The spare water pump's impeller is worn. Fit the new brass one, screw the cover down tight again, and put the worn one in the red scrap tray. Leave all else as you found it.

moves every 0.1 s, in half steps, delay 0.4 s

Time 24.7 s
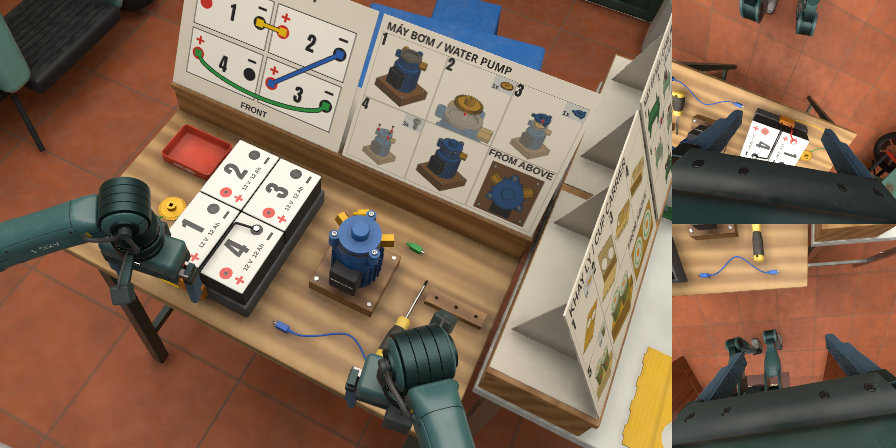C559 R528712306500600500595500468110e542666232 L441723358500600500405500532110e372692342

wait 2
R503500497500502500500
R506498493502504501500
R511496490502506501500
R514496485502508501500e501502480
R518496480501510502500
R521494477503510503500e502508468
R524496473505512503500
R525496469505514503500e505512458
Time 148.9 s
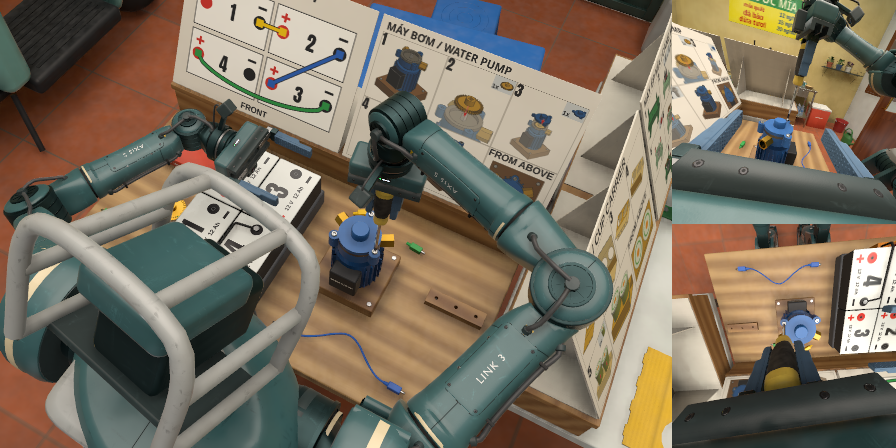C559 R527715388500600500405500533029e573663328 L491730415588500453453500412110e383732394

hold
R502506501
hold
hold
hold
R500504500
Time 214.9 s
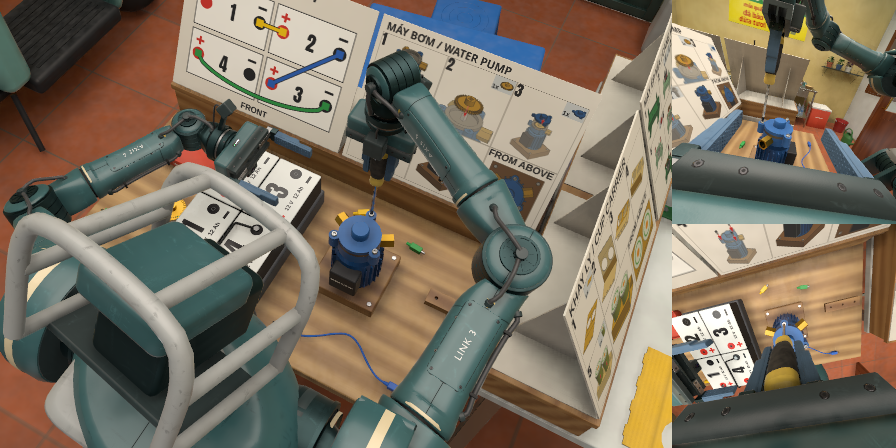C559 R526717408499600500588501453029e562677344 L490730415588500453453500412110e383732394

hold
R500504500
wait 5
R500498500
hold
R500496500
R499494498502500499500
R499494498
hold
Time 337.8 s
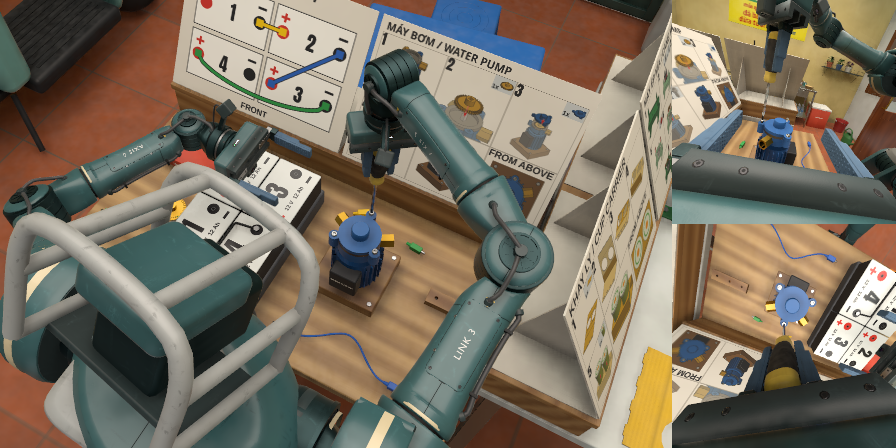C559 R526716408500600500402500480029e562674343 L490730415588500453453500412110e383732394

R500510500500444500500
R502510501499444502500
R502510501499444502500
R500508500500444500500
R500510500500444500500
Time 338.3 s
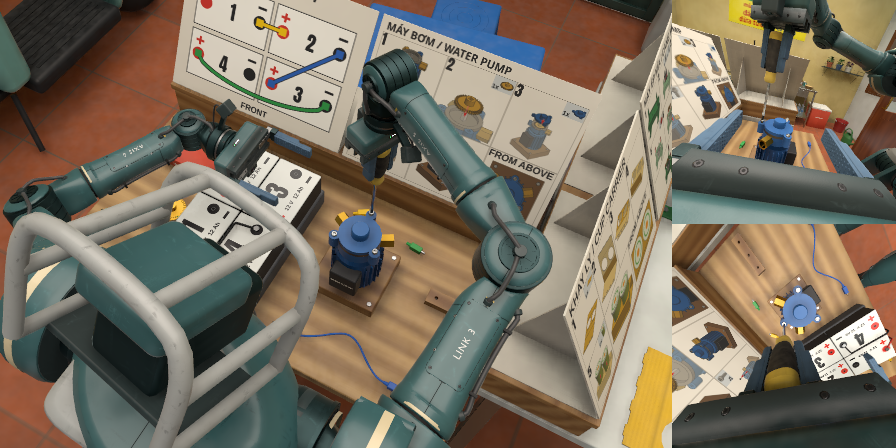C559 R526716408501600500424501435029e562675344 L490730415588500453453500412110e383732394

R499510502498446499500
R501510502498446501500
R502510499499444502500
R502510501499444502500
R500510500500444500500
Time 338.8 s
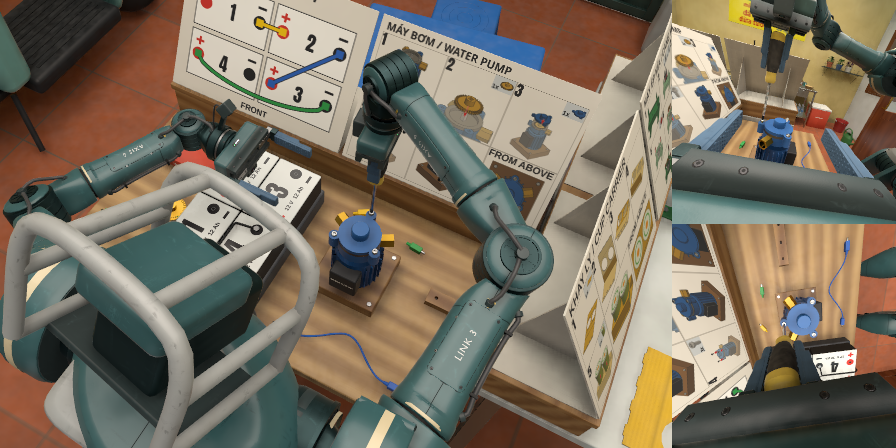C559 R526716408501600501464501407029e562676344 L490730415588500453453500412110e383732394

R499510502498444499500
R500510500500446500500
R500510500500446500500
R501510498500444500500
R499510502498444499500
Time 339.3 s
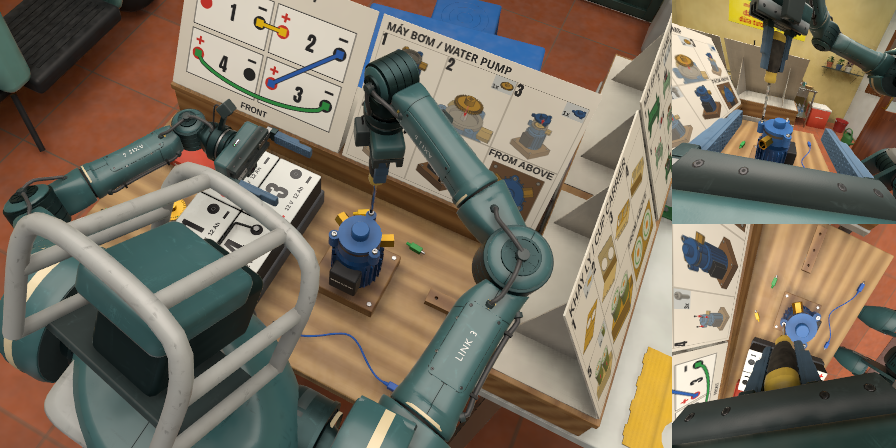C559 R526716408501600501514501401029e562677344 L490730415588500453453500412110e383732394

R501510502498444501500
R501510502498446501500
R501510498500444500500
R501504498500458500500
R501498498500484500500
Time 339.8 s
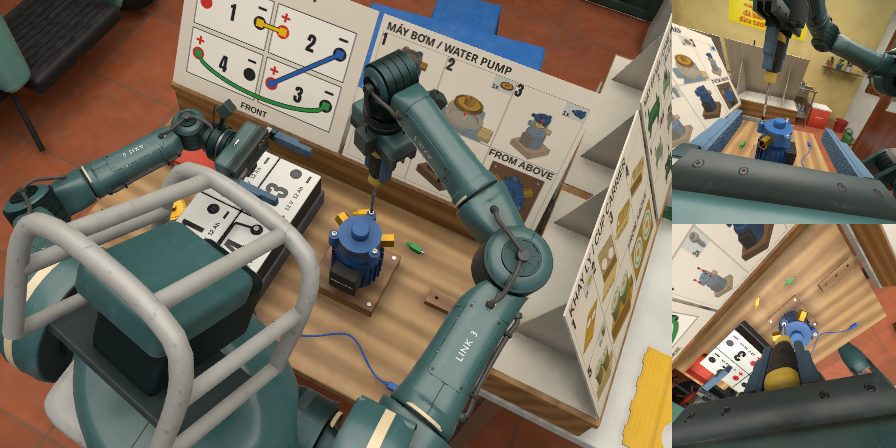C559 R526716408500600501563500423029e562678344 L490730415588500453453500412110e383732394

R502498501498502501500
R501498498500508500500
R500498500500508500500
R500496500
R500494500
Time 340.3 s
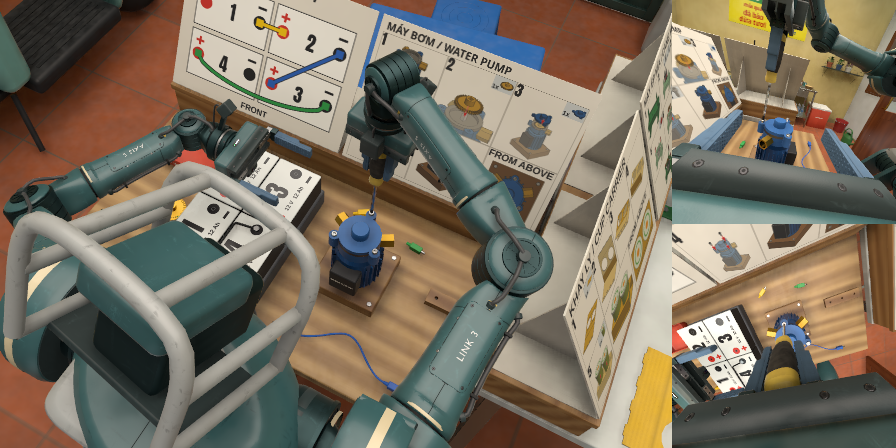C559 R526715408500600501582501442029e563678344 L491730415588500453453500412110e383732394

R500494500
R500496500
R500498500
hold
hold
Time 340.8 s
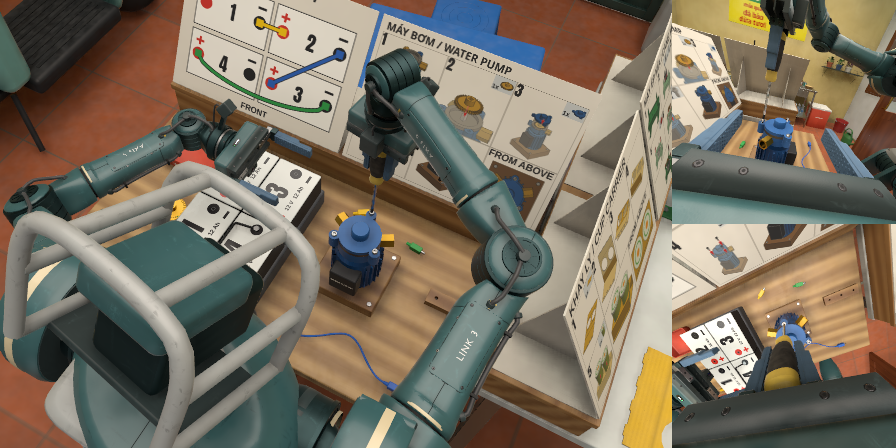C559 R526715408500600501579501439029e563678344 L491730415588500453453500412110e383732394

R496496499
R493492496500498500500e499486498
R488490493500496500500
R484490490500494500500e497480495
R477492484500494500500
R474494483500494500500
R470496482500492500500
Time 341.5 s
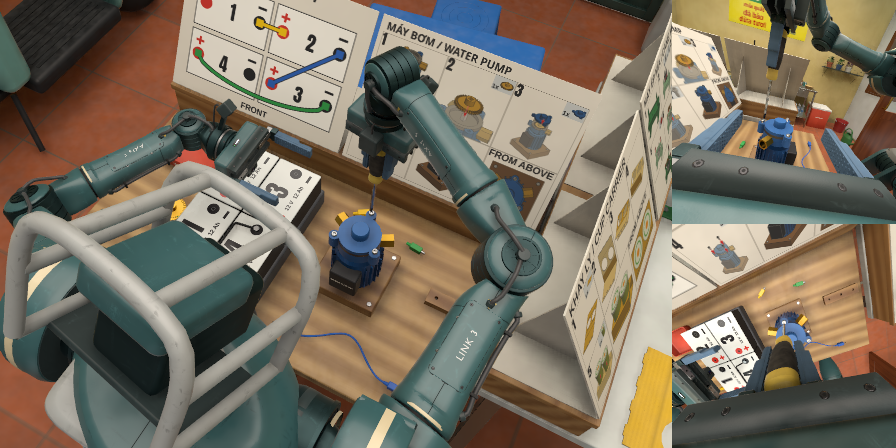C559 R525713407500600501580501440029e562675344 L491730415588500453453500412110e383732394

R469498484498492499500
R467500483498492499500
R468500481500492500500
R470502482500492500500
R476504483499492502500
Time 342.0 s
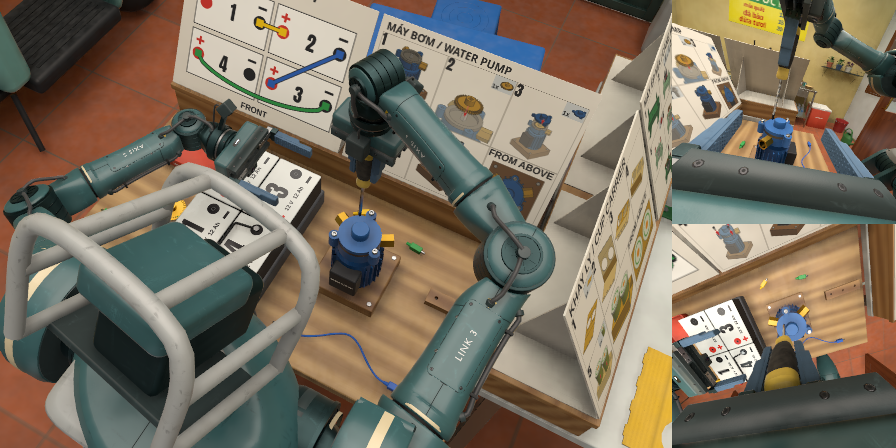C559 R518712403500600501584500445029e561673343 L491730415588500453453500412110e383732394

R479510486499494502500
R484514492500496500500
R489514495
R495512497
hold
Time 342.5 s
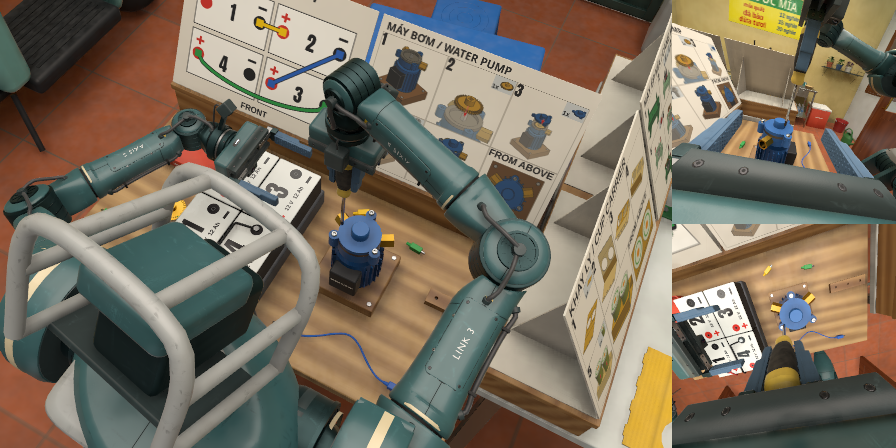C559 R511712399500600500587500451029e561673344 L490730415588500453453500412110e383732394

R500502500
hold
hold
hold
hold
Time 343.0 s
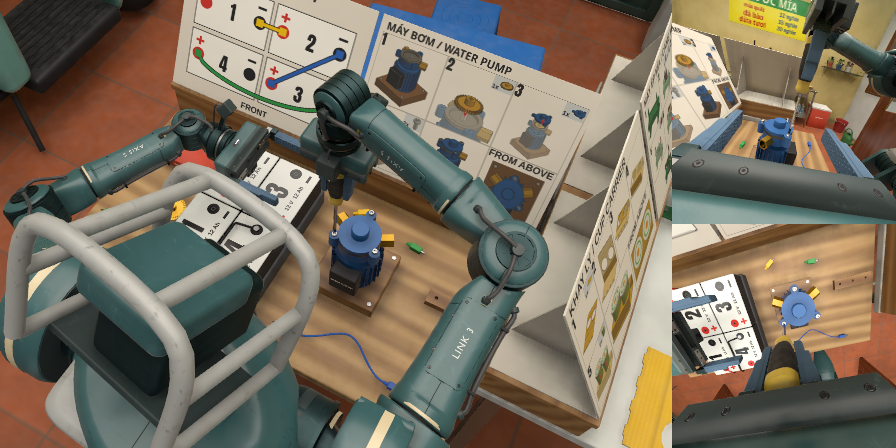C559 R509715397500600500588500452029e561675345 L491730415588500453453500412110e383732394

hold
hold
hold
hold
R500498500
hold
R500498500
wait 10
R500502500
hold
R500504500
R500504500
R500504500
R500504500
R500504500
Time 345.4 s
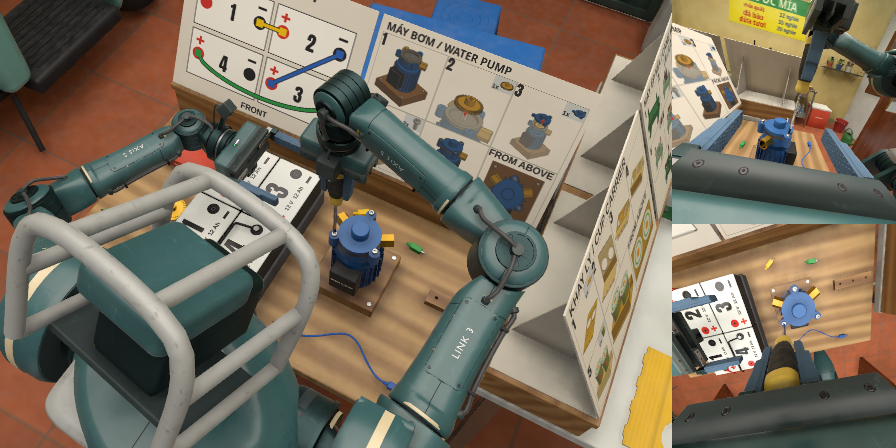C559 R509715397500600500588500452029e560675345 L491730415588500453453500412110e383732394

hold
R500504500
hold
hold
R500500500
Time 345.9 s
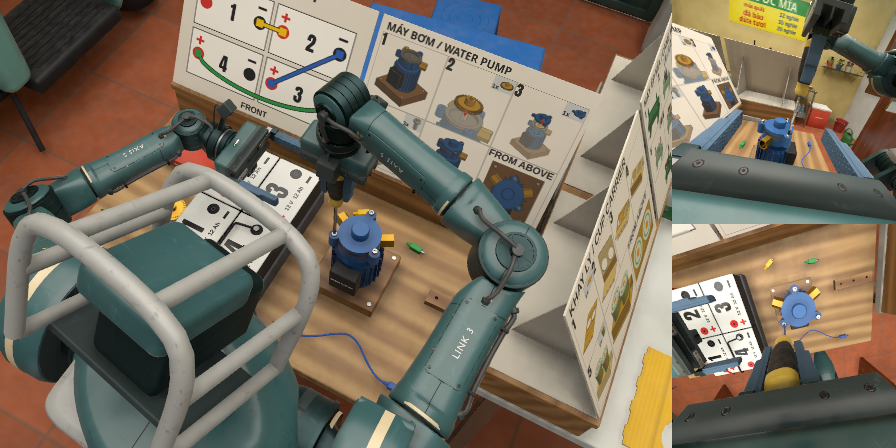C559 R509717397500600500588500452029e561675345 L491730415588500453453500412110e383732394

hold
hold
hold
hold
hold
R500502500
R500504500
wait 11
R501504502
hold
hold
hold
R500504500
hold
hold
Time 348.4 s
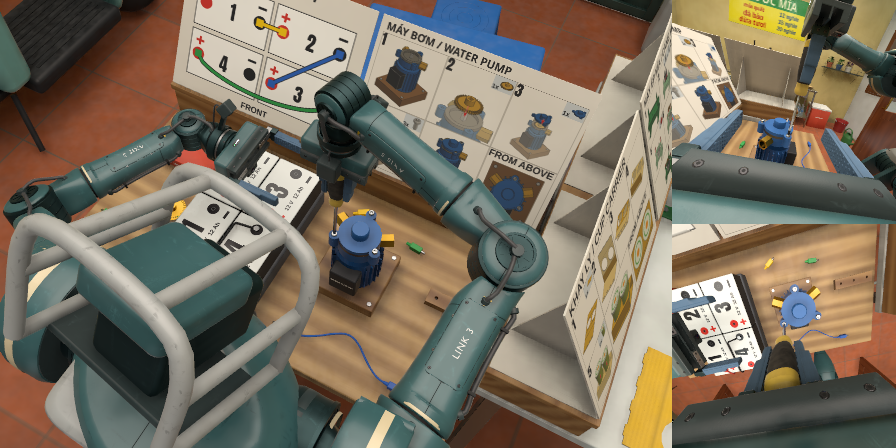C559 R509717397500600500588500452029e561675345 L490730415588500453453500412110e383732394

R500504500
hold
R498504501
hold
R500504500
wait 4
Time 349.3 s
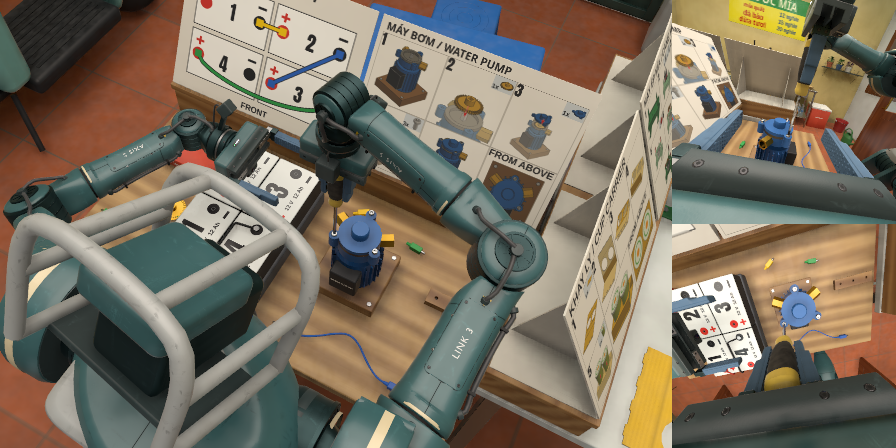C559 R509717397501600500588500452029e560675345 L491730415588500453453500412110e383732394

R502504501
hold
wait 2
R500504500
hold
hold
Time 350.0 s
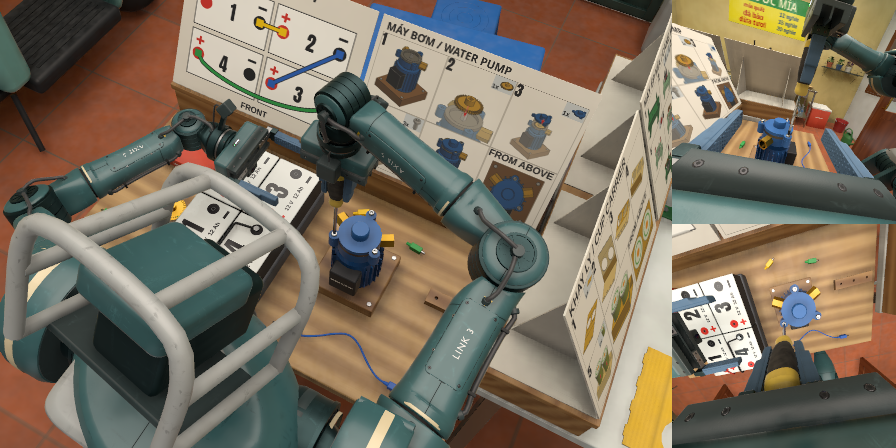C559 R509717397500600500588500452029e561675345 L490730415588500453453500412110e383732394

hold
hold
hold
hold
hold
R500498500
hold
R500496500
R500494500
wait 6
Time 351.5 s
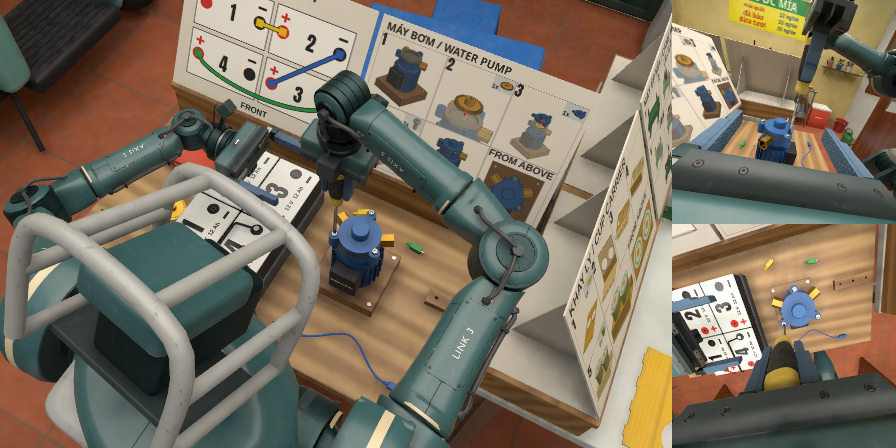C559 R509716397500600500588500452029e561675345 L491730415588500453453500412110e383732394

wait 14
R500498500
R500496500
R500494500
R500494500
R500494500
hold
hold
hold
R499500498502520499500
R499500498502554499500
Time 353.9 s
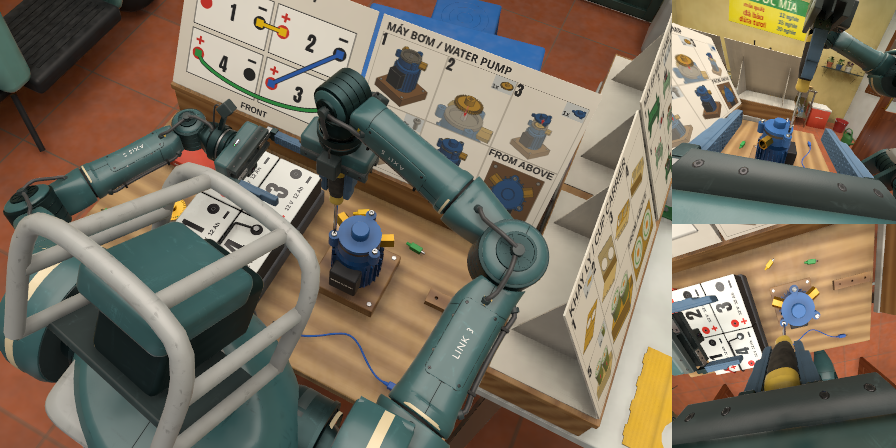C559 R509715397500600500588500452029e560674345 L491730415588500453453500412110e383732394

R500500500500578500500
R500500500499584502500
R498500499500586500500
R500498500500588500500
R500498500500586500500
